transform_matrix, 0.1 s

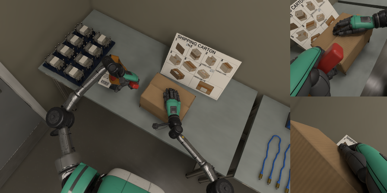R 643 45 980, 57 29 -77, 68 35 64, 0, tips 39 97 91, 22 111 122, 4 114 124, -13 111 119, -30 106 101. L 549 230 1092, -32 -17 -93, -76 63 15, 47, tips -11 26 110, 20 -36 69, 5 -36 68, -8 -30 66, -27 -62 112. Base. Camera 96 20 2122, 41 12 -91, 44 -90 8
right matrix: -0.457 0.684 0.569 0.643 0.890 0.350 0.294 0.045 0.002 0.640 -0.768 0.980; gripper: 0.000; thumb: 0.039 0.097 0.091; index: 0.022 0.111 0.122; middle: 0.004 0.114 0.124; ring: -0.013 0.111 0.119; little: -0.030 0.106 0.101
left matrix: -0.562 -0.762 -0.320 0.549 -0.757 0.631 -0.173 0.230 0.334 0.145 -0.931 1.092; gripper: 0.047; thumb: -0.011 0.026 0.110; index: 0.020 -0.036 0.069; middle: 0.005 -0.036 0.068; ring: -0.008 -0.030 0.066; little: -0.027 -0.062 0.112
base: 0.000 0.000 0.000

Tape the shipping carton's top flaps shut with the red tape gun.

right matrix: -0.460 0.691 0.558 0.643 0.888 0.358 0.288 0.046 -0.001 0.628 -0.778 0.974; thumb: 0.038 0.097 0.092; index: 0.024 0.105 0.125; middle: 0.004 0.109 0.125; little: -0.030 0.107 0.101
left matrix: -0.496 -0.822 -0.281 0.562 -0.772 0.565 -0.292 0.221 0.399 0.072 -0.914 1.114; gripper: 0.048; index: 0.020 -0.037 0.069; middle: 0.004 -0.036 0.067; ring: -0.008 -0.032 0.063; little: -0.027 -0.060 0.112
